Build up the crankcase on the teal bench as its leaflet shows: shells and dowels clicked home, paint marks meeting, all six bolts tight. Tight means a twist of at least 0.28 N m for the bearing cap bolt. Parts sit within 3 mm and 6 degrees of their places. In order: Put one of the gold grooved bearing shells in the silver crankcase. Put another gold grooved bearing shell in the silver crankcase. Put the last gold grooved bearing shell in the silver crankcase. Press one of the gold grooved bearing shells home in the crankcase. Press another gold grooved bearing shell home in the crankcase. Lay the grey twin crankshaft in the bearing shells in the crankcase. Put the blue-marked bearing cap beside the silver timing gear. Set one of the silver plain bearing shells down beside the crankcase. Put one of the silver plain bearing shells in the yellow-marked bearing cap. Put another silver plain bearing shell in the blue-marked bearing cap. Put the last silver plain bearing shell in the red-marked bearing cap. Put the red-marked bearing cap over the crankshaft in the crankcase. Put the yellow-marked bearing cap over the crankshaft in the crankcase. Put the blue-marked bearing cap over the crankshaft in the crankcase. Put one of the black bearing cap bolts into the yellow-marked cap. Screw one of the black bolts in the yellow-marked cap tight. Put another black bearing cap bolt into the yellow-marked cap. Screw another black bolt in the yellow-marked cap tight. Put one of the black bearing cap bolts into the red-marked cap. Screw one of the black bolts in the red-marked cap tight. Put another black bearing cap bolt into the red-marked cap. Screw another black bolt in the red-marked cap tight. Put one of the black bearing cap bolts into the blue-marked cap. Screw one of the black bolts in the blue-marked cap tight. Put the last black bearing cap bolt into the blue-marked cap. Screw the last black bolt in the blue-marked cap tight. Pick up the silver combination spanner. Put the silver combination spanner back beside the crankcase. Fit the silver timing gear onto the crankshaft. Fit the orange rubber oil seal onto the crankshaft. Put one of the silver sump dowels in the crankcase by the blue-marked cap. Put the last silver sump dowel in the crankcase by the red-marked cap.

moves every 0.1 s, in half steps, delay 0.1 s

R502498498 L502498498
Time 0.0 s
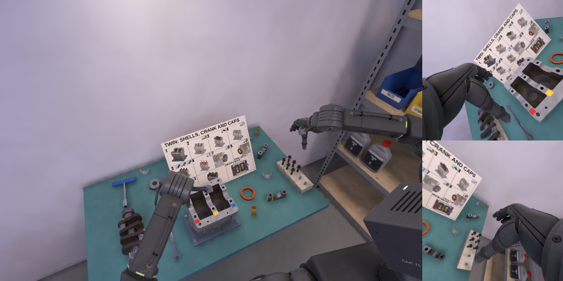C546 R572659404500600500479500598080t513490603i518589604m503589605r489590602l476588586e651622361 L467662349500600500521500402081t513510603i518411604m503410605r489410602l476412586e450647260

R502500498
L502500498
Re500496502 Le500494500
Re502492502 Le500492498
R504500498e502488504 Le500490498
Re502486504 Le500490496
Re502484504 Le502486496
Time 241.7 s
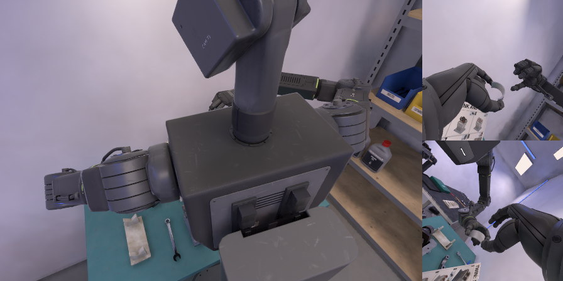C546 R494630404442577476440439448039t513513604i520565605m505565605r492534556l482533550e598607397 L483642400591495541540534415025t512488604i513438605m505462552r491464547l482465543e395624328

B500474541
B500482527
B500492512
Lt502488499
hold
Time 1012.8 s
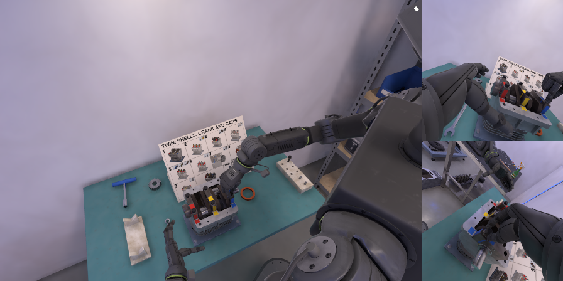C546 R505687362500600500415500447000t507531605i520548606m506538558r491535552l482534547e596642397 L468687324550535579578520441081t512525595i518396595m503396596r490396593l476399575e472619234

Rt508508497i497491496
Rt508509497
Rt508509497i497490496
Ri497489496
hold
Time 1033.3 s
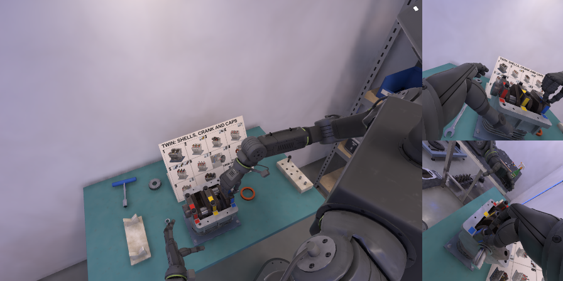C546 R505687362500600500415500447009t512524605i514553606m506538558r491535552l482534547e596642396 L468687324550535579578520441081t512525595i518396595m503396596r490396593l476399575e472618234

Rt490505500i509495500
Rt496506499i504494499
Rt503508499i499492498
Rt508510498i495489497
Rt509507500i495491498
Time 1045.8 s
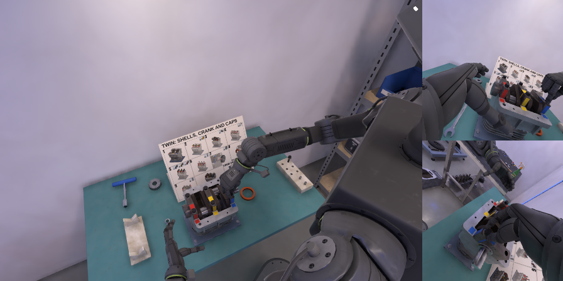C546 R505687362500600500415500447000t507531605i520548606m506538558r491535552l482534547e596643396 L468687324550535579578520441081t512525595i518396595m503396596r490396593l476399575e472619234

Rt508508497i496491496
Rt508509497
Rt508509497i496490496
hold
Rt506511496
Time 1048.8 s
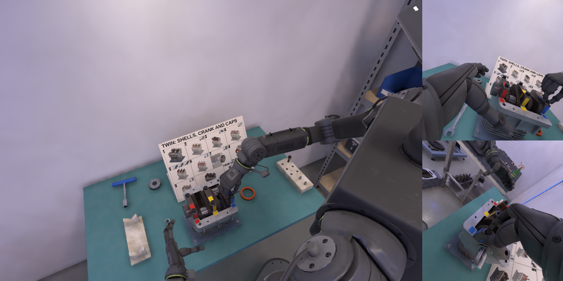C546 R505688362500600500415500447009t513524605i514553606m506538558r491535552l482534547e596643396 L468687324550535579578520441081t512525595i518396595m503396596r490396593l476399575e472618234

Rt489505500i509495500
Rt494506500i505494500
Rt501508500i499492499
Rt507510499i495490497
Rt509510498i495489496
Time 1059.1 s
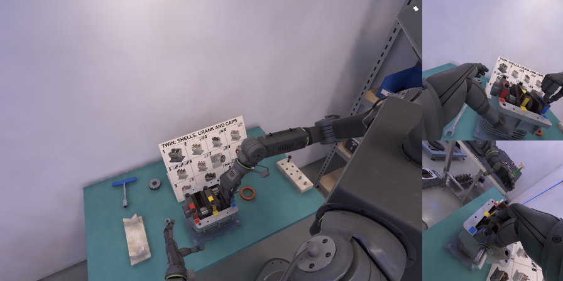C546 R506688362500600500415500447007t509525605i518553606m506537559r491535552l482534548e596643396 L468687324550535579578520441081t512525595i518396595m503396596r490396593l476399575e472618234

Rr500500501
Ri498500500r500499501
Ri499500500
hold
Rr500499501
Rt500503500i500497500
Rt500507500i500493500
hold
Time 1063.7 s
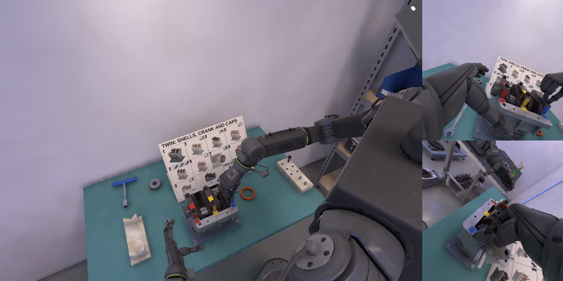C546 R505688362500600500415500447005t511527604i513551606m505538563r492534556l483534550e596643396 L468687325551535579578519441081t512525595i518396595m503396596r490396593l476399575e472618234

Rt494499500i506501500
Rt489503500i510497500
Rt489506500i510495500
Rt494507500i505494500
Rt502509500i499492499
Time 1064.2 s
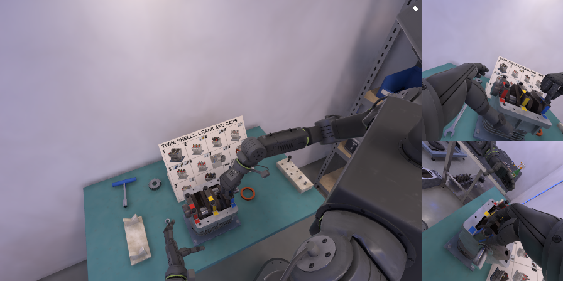C546 R505688362500600500415500447007t502525605i522552606m505538563r492534556l483534550e596643396 L468687324550535579578520441081t512525595i518396595m503396596r490396593l476399575e472619234

Rt508510499i495490498
Rt509510499i495490497
Rt508505500i496493498
Rt508504499
Rt508505499
Ri497493497
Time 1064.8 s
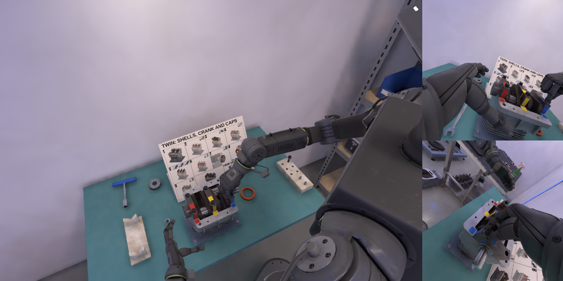C546 R505688362500600500415500447000t505532605i520548606m505538563r492534556l483534550e596643396 L468687324550535579578520441081t512525595i518396595m503396596r490396593l476399575e473618234

Rt507506498
hold
Rt507507498i497492497
Rt507507498
hold
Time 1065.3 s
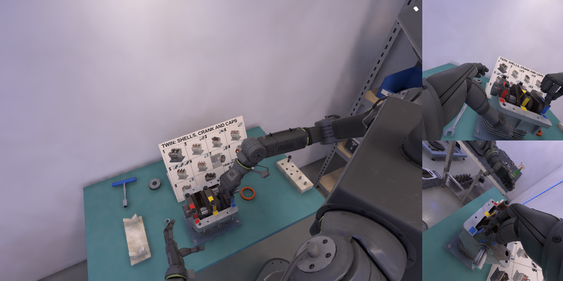C546 R506688362500600500415500447001t506530605i518549606m505538563r492534556l483534550e596643396 L468687324550535579578520441081t512525595i518396595m503396596r490396593l476399575e472619234

Rt501497500i501502500
Rt499494500i502505499
Ri503504499
Rt496498500i503502500
Rt495502500i505499500
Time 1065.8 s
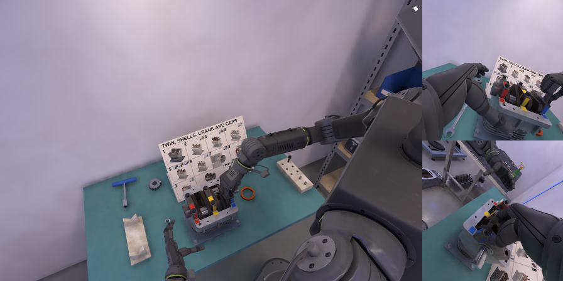C546 R505688362500600500415500447008t506525605i519553605m505538563r492534556l483534550e596643396 L468687324550535579578520441081t512525595i518396595m503396596r490396593l476399575e472619234

Rt494504500i505496500
Rt497505500i503495500
Rt501506500i499494500
Rt507509499i496492498
Rt509510499i494490497
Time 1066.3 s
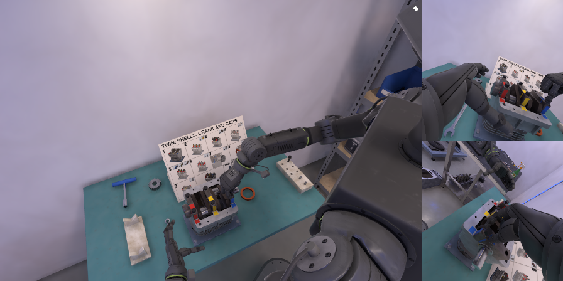C546 R506688362500600500415500447000t501531605i524548606m505538563r492534556l483534550e596643396 L468687324550535579578520441081t512525595i518396595m503396596r490396593l476399575e472619234

Rt509505500i496493498
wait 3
Ri497493497
hold
hold
Rt507506499
hold
Rt504507498i498492497
Rt500502499i500497499
Rt496497500i503502500
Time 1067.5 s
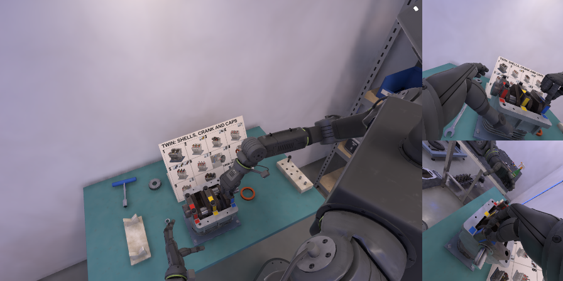C546 R506688362500600500415500447000t505531605i520548606m505538563r492534556l483534550e596643396 L468687324550535579578520441081t512525595i518396595m503396596r490396593l476399575e472619234

Rt496496500i503503500
Rt499495500i500504500
Rt504495500i495505500
Rt508495500i492505500
Rt508496500i492503500
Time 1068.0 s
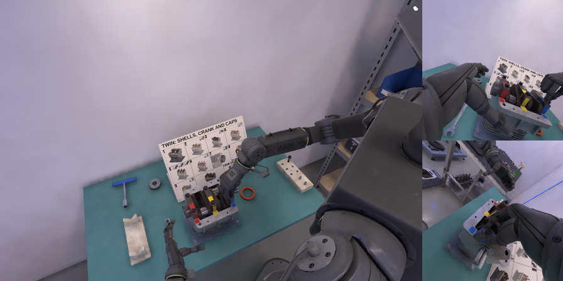C546 R505688362500600500415500447006t504526605i521552606m505538563r492534556l483534550e596643396 L468687324550535579578520441081t512525595i518396595m503396596r490396593l476399575e472619234

Rt499501500i501499500
Rt501500500i499500500m500499500l500499500
Rt503499499i497501499m500498499r500500499
Ri496501499
hold
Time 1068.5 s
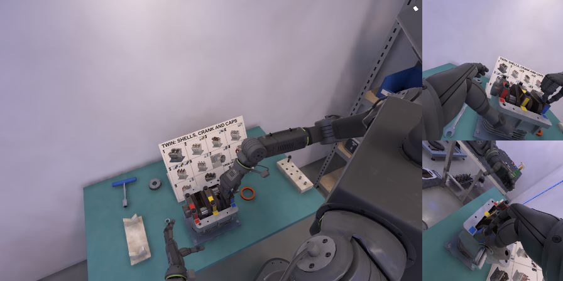C546 R506688362500600500415500447010t511523605i514555605m505537563r492534556l482533550e596643396 L468687324550535579578520441081t512525595i518396595m503396596r490396593l476399575e472618234

hold
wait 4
R502480500t501499500i500502500
R504460502
R516438516500502500500t500499500
R535430535500504498500
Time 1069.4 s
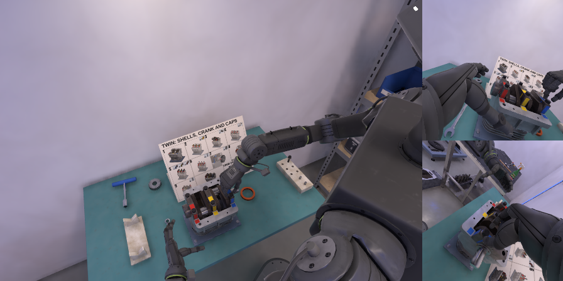C546 R506684362499600500415499447012t513522604i513557605m505536562r492534555l482533550e595642397 L468687324550535579578520441081t512525595i518396595m503396596r490396593l476399575e472619234

R556444558500506498500
R570466576500508498500
R579486588500510500500
R583496592500510500500
R585506590500510500500
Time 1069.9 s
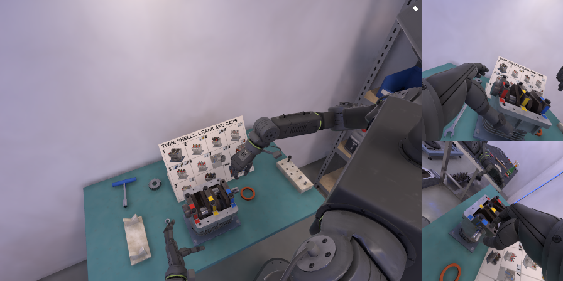C546 R517676375500600500412500452012t513521604i513557605m505536562r492534555l482533550e607635404 L468687324551535579578520441081t512525595i518396595m503396596r490396593l476399575e472619234

R585514588500508498500
R587524583
R586532579
R588538575
R588542573
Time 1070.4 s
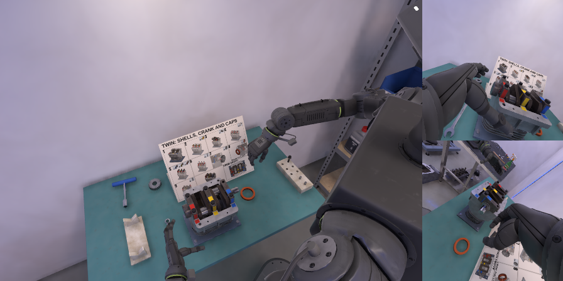C546 R533679391500600500410500455012t513521604i513557605m505536562r492534555l482533550e626624408 L468687324550535579578520441081t512525595i518396595m503396596r490396593l476399575e472619234

R588544573
R588544573500502500500
R588546571
R588546571
R588546569
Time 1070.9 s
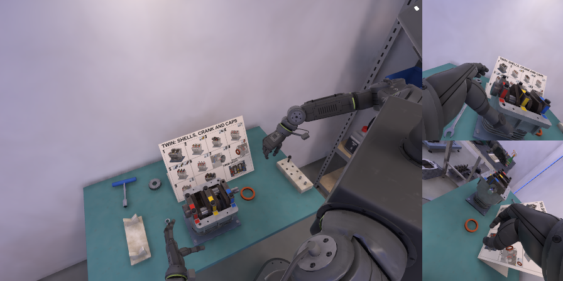C546 R552689408500600499410500456012t513521604i513557605m505536562r492534555l482533550e637615408 L469687324550536579578520441081t512525595i518396595m503396596r490396593l476399575e472619234

R588544571
R588544571
R588544571
R588546571
R586548569
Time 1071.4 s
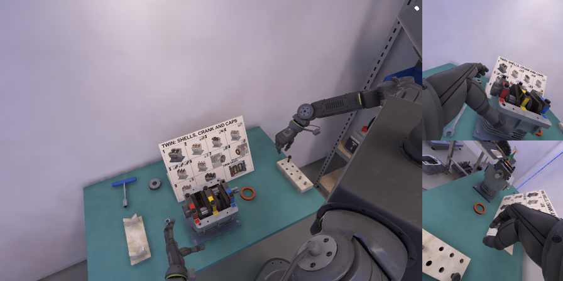C546 R570699424500600499410500456012t513521604i513557605m505536562r492534555l482533550e642612406 L469687324550536579578520441081t512525595i518396595m503396596r490396593l476399575e472619234

R582558566
R572568558
R551576539
R529578519
R510568506
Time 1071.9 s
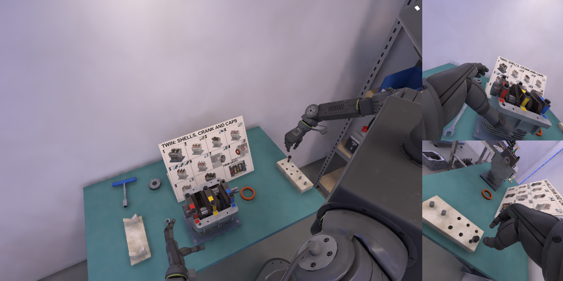C546 R585712436500600499410499456013t513521604i513557605m505536562r492534555l482533550e639621403 L469687325550536579578520441081t512525595i518396595m503396596r490396593l476399575e472619234

R502552500
R500536498
R500528498
R500522498
R500516498
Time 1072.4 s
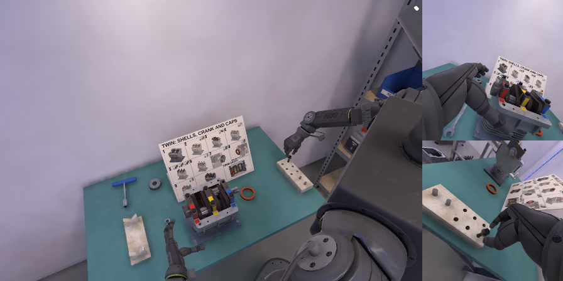C546 R585722436500600499410500456013t513521604i513557605m505536562r492534555l482533550e632629401 L469687325550536579578520441081t512525595i518396595m503396596r490396593l476399575e472619234

R500512498
R502508498
hold
hold
R500500498
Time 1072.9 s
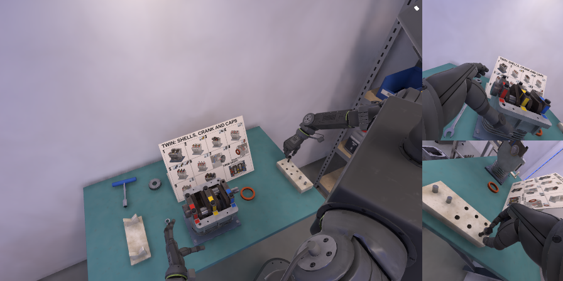C546 R585724436500600500410500456013t513521604i513557605m505536562r492534555l482533550e630632400 L469687325550536579578520441081t512525595i518396595m503396596r490396593l476399575e472619234

hold
hold
hold
hold
hold
R500498498
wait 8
R498500496t500505500i500496500
R498500494
R498498494
R500498496t500504500i500496500
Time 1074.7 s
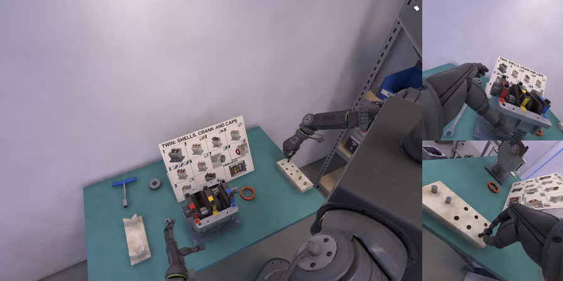C546 R585724436500600500410500456007t513525604i513554605m505536562r492534555l482533550e630632400 L469687325550536579578520441081t512525595i518396595m503396596r490396593l476399575e472619234

Ri500496500
Rt500504500i500496500
Rt500502499i500498499
Rt501507498i501493498m500500499r500500499l500500499
Rt501513495i502488495m500500497r500500497l500500498
Rt501514495i502487495
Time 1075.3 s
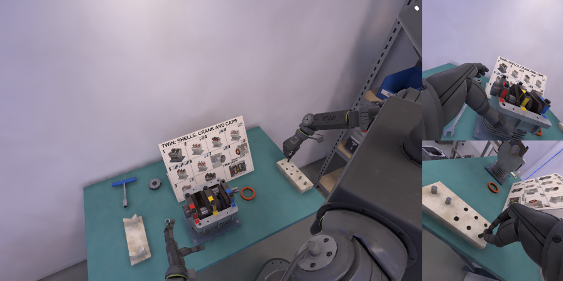C546 R585724436500600500410500456003t513528604i513551605m505536562r492534555l482533550e630632400 L469687324550536579578520441081t512525595i518396595m503396596r490396593l476399575e472619234

Rt501514495i502487495m500500497l501500498
Rm500500497r500500498l501500498
Rr500500498
Rm500500497r500500498l500500498
R500494498e504492506
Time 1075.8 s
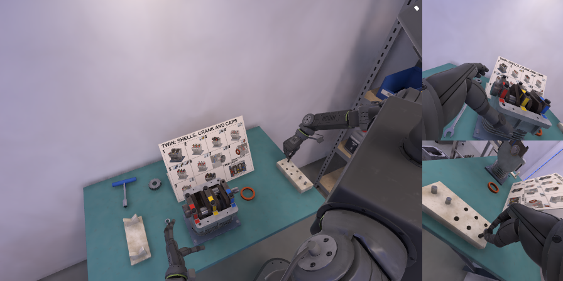C546 R585724436500600500410500456002t513529604i513550605m505536557r492534551l483533547e630632400 L469687325550536579578520441081t512525595i518396595m503396596r490396593l476399575e472619234

R500488498m500500498r500500498l500500498
R500476498m500500498r500500498
R502466498
R502460498
R502460500m500501499r500501499l500501499
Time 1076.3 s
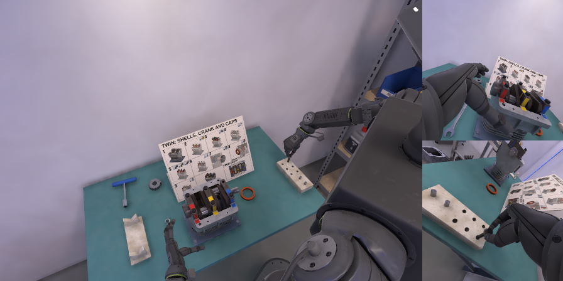C546 R585720436501600500410501456002t513529604i513550605m505537554r492534549l483533545e633629401 L469687325550536579578520441081t512525595i518396595m503396596r490396593l476399575e472619234

R500458500
R502452498
R500434496
R498410496r499501499l500501499
R488396488
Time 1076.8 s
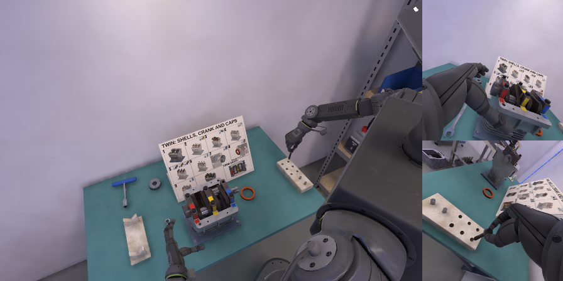C546 R585710436501600500410501456002t513529604i513550605m505538553r492535548l482534544e639621403 L469687325550536579578520441081t512525595i518396595m503396596r490396593l476399575e472619234

R471392479
R451400465
R435410454
R424420446500498502500
R420426444
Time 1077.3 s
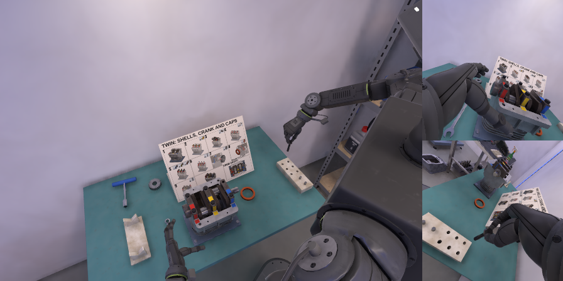C546 R576690430501600500410501456002t513529604i513550605m505538553r491535547l482535543e645606406 L469687325550536579578520441081t512525595i518396595m503396596r490396593l476399575e472619234

R418430444
R418432442498498502500e482498513
R416436440
R412440439500496502500
R410450435500496500500
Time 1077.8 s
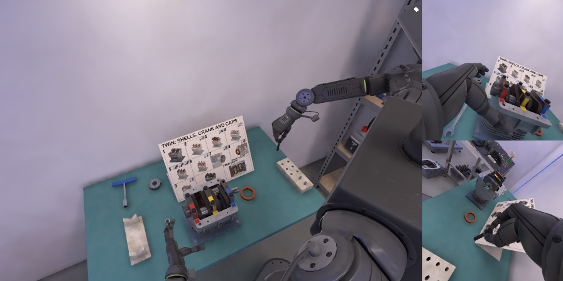C546 R559676419500600500411500455002t513529604i513550605m505538553r491535547l482535543e643603409 L469687325550536579578520441081t512525595i518396595m503396596r490396593l476399575e472619234

R408460433500496500500
R408468429500496500500
R408472427500494502500
R408474425500494502500
R408478425500494502500
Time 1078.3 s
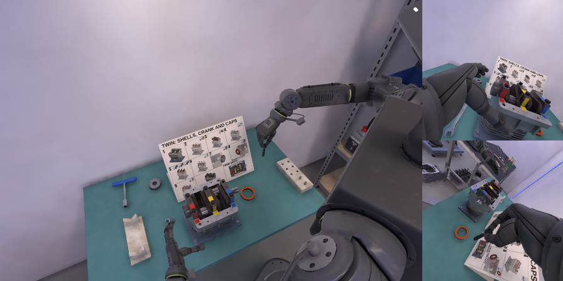C546 R540668405501600500412501452002t513529604i513550605m505538553r491535547l482535543e633613411 L469687325550536579578520441081t512525595i518396595m503396596r490396593l476399575e472619234

R410478425500494502500
R410478425500494502500
R408480427
R406486427500496500500
R402494431500496500500
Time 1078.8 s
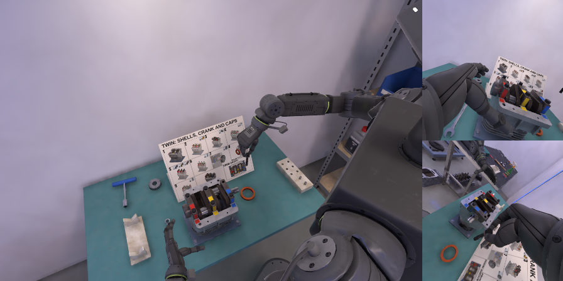C546 R521665389500600500414500448002t512529604i513550605m505538553r491535547l482535543e615625410 L469687324550536579578520441081t512525595i518396595m503396596r490396593l476399575e472619234

R400504437
R404514447
R417526456
R441532470
R469536483
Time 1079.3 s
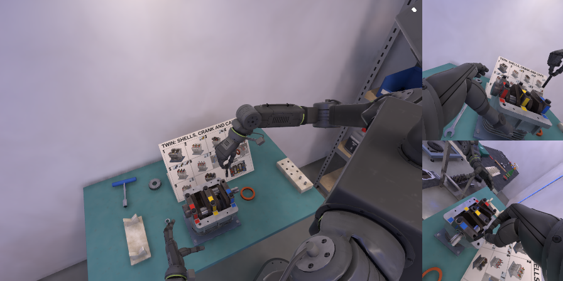C546 R501667378501600500415501447002t512529604i513550605m505538553r491535547l482535543e592633406 L468687324550535579578520441081t512525595i518396595m503396596r490396593l476399575e472619234

R490530494
hold
hold
hold
Rt503514496r500501500
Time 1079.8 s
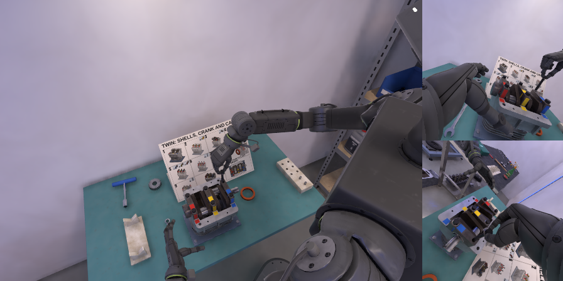C546 R498672376500600500415501447002t512529604i513550605m505538553r491535547l482535543e589635403 L468687324550536579578520441081t512525595i518396595m503396596r490396593l476399575e472619233

hold
hold
hold
hold
R504498502
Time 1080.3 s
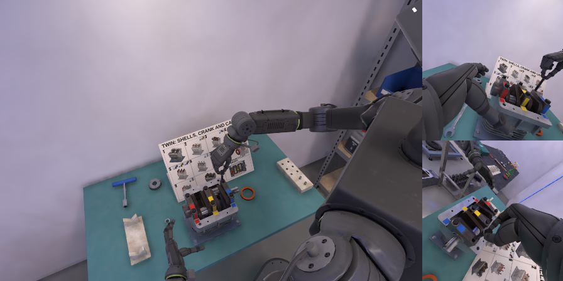C546 R498672376500600500415500447002t514529604i513550605m505538553r491536547l482535543e589635403 L468687324550535579578520441081t512525595i518396595m503396596r490396593l476399575e472619234

hold
hold
R504498500
hold
Rt500514495
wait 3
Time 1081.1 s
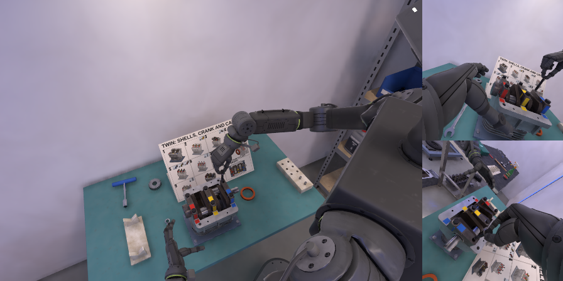C546 R498672377500600500415500447002t513529604i513550605m505538553r491536547l482535543e589635403 L468687324550535579578520441081t512525595i518396595m503396596r490396593l476399575e472619234

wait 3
R504500502
R506502504498500500500
R506504506
R506504504
R504504502
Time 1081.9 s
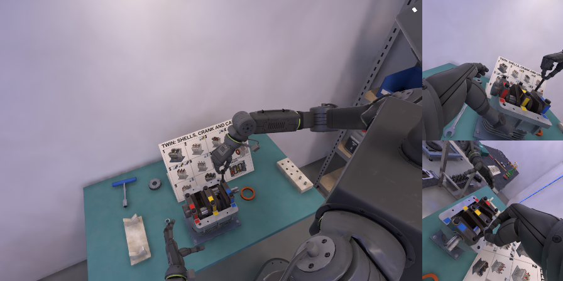C546 R498672377500600500415500447002t513529604i513550605m505538553r491536547l482535543e590635403 L468687324550535579578520441081t512525595i518396595m503396596r490396593l476399575e472619234

R504506500
R502506500
R502508500
R502508500
R502510500
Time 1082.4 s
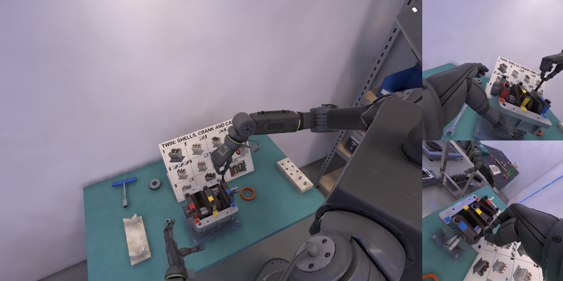C546 R498674377501600499415500447002t513529604i513550605m505538553r491536547l482535543e590635403 L468687324550535579578520441081t512525595i518396595m503396596r490396593l476399575e472619234

R504510500
R504512500
R504514500
R502514500
R502514500
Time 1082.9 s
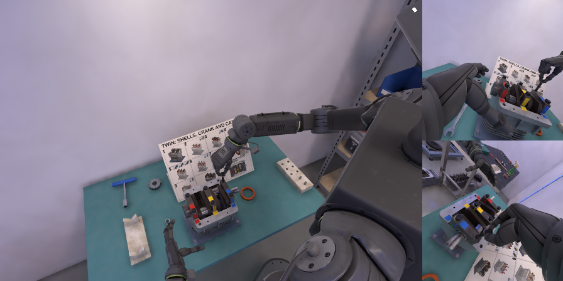C546 R499677377500600499415500447002t513529604i513550605m505538553r491536547l482535543e590636402 L468687324550535579578520441081t512525595i518396595m503396596r490396593l476399575e472619234

R502514500
R504514500
R504514500
R502512500
R502512500
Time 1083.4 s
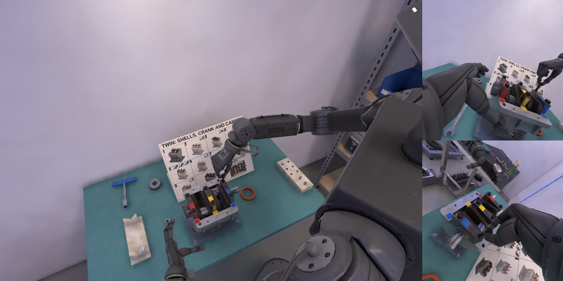C546 R499679377501600499415500447002t513529604i513550605m505538553r491536547l482535543e590637402 L468687324550535579578520441081t512525595i518396595m503396596r490396593l476399575e472619234

R502510498
R502510498
R502508498
R504508500
R504508500
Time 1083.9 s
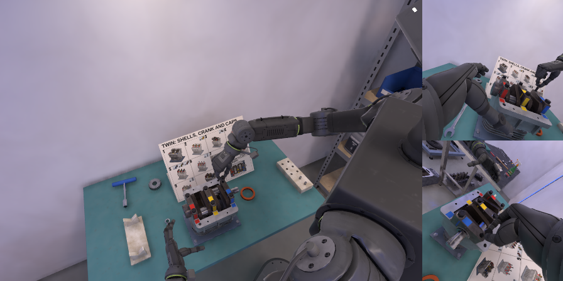C546 R498682377501600499415500447002t513529604i513550605m505538553r491536547l482535543e590638401 L468687324550535579578520441081t512525595i518396595m503396596r490396593l476399575e472619234

R504508500
R502508500
R502508500
R502510500
R504510500
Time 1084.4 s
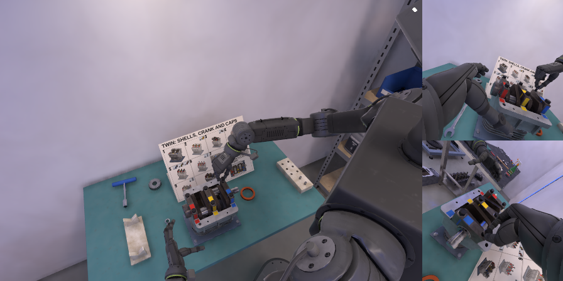C546 R498684377500600499415500447002t513529604i513550605m505538553r491536547l482535543e590638400 L468687324550535579578520441081t512525595i518396595m503396596r490396593l476399575e472619234

R504510500502500502500
R504508500
R502508500
R502508500
hold
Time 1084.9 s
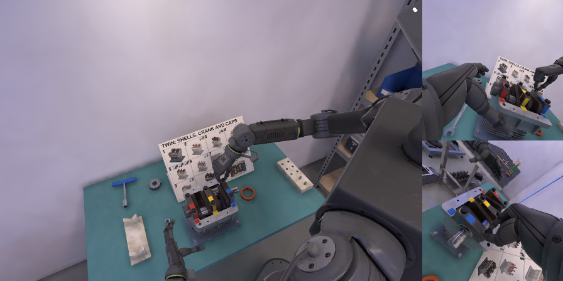C546 R499686377500600500415500447002t513529604i513550605m505538553r491536547l482535543e591639400 L468687324550535579578520441081t512525595i518396595m503396596r490396593l476399575e472619234

R502498500
hold
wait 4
Rt501505498i501495498m500500501r500500501l500500501
Rt500496500i500504500m500500502
Rt499496500i501505500r500499502l500499502
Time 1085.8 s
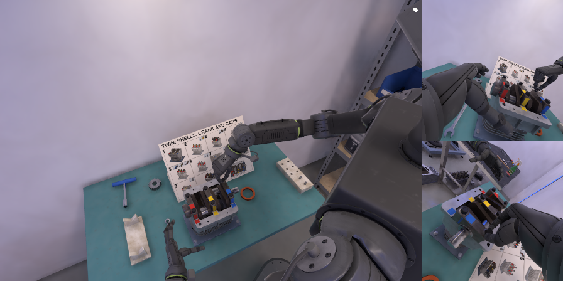C546 R499686377500600500415500447003t513529604i513550605m505538553r491536547l482535543e591639400 L468687324550535579578520441081t512525595i518396595m503396596r490396593l476399575e472619234

Rt495497500i504503500m500500502
Rt492501500i508499500m500500502r500500502
Rt490504500i509496500l501500501
Rt493506500i507495500m500500502l501500501
Rt499507500i502494500r500500501
